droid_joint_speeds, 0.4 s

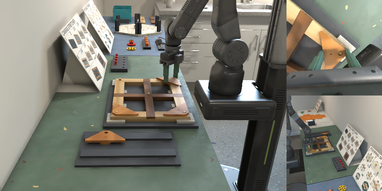R joints -9 19 130 0 31 54, 300 -27 900, 0 0 -100, -71 -71 0, 58. Torso joints 455. Base. Camera 468 1238 1396, -3 -91 -42, -100 3 2

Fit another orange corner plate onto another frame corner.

[0.01, 0.01, 0.00, 0.00, -0.01, 0.00, 0.57, 0.000, 0.000, 0.000, 0.000]
